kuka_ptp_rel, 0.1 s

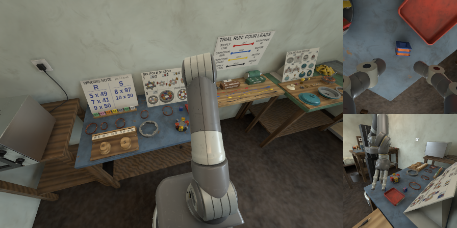R joints 1 46 -23 96 5 46 3, 620 -205 97, 2 -10 -99, 70 -71 8, 42, tips 0 -34 176, 30 122 160, 0 32 178, -30 125 157. Torso joints 805. Base. Camera 15 141 870, 63 -13 -77, -20 -98 0

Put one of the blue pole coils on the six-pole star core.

PTP_REL {A1 1.16, A2 0.40, A3 0.50, A4 -0.58, A5 0.79, A6 0.50, A7 -0.46}
GRIP(43.0)
